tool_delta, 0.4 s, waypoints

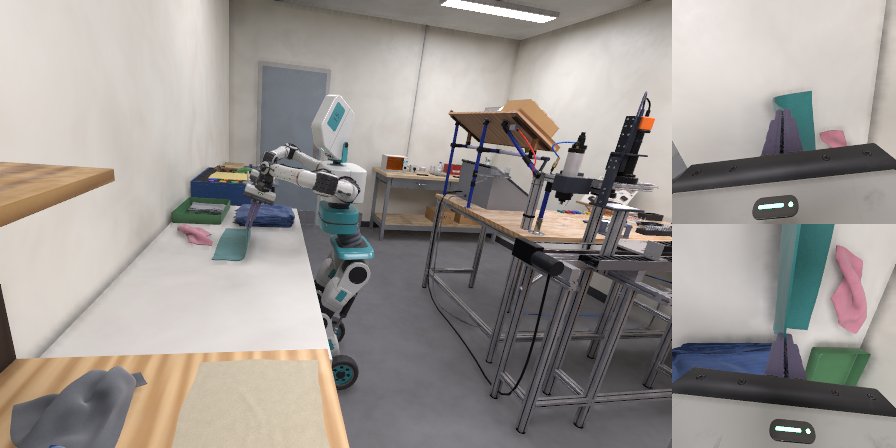R -413 461 1816, -30 95 -6, -94 -30 -17, 3. L -339 461 1407, -30 95 -6, -94 -31 -17, 2. Base. Camera 1455, 3 29 96, 100 -9 0

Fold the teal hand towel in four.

R500438523511500500497 L500438523511500500498 B500500500
